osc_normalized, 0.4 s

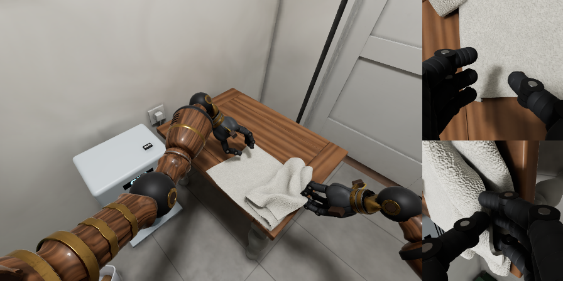R 481 -281 505, 47 47 -75, -53 -53 -66, 1, tips 0 -12 144, 23 -3 144, 0 7 148, -23 -2 145. L 668 -89 521, -10 -66 -74, -47 69 -55, 30, tips 0 25 145, 23 -23 146, 0 -23 147, -23 -23 146. Head 3 46. Camera 131 4 1104, 70 3 -72, 5 -100 0

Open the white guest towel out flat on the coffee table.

[-0.120, -0.124, -0.024, -0.054, 0.065, -0.001, 1.00, 0.000, 0.000, 0.000, 0.000, 0.000, 0.000, 0.000, 0.000, 0.000, 0.000, 0.000, 0.000, -0.039, 0.035, -0.112, 0.017, -0.087, -0.105, 0.63, 0.000, -0.011, 0.003, 0.000, 0.013, 0.000, 0.000, 0.008, 0.005, 0.000, 0.016, -0.001, 0.000, 0.000]
